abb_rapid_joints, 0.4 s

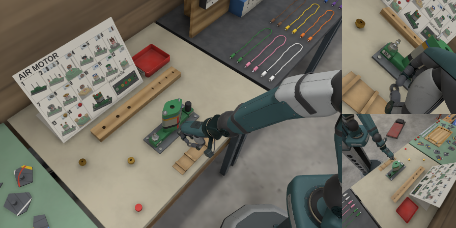R joints 38 17 134 -8 4, 431 -263 69, 3 3 -100, 76 -65 0, 5, tips 18 30 107, 19 57 109, 7 44 64. Torso joints 630. Base. Camera 514 238 964, -2 -58 -82, -100 3 0
MoveAbsJ [37.5,16.8,133.9,-7.7,3.7], vmax, fine, tool0;
g_MoveTo 5.5;
Set_thumb [17.7,30.0,107.3];
Set_index [18.8,56.5,108.8];
Set_middle [6.8,44.5,64.3];
Set_torso [629.7];
Set_base [0.0,0.0,0.0];

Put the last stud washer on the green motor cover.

MoveAbsJ [41.9,12.2,122.7,8.7,4.0], vmax, fine, tool0;
g_MoveTo 0.0;
Set_thumb [17.4,31.7,104.8];
Set_index [19.6,51.3,106.1];
Set_middle [6.8,44.5,64.1];
